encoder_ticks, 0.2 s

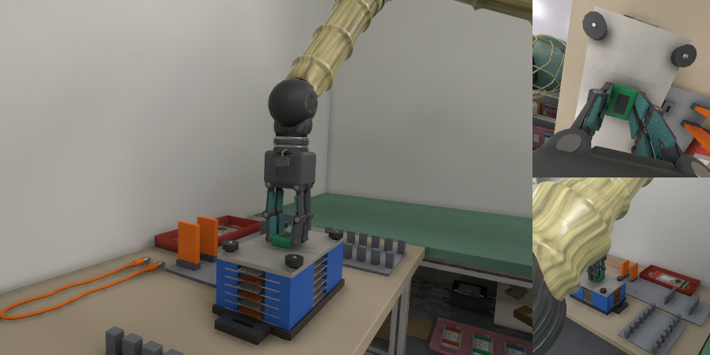R joints 116 12 36 100 -61 -42 -12, 728 -15 950, 0 2 -100, 96 -27 -1, 37. Torso joints 772. Base. Camera 596 612 1130, 27 -96 -13, -96 -27 3
3372,2182,2461,3181,1351,1573,1906,37,772,0,0,2048

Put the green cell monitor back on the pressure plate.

3371,2181,2460,3180,1350,1574,1906,29,772,0,0,2048
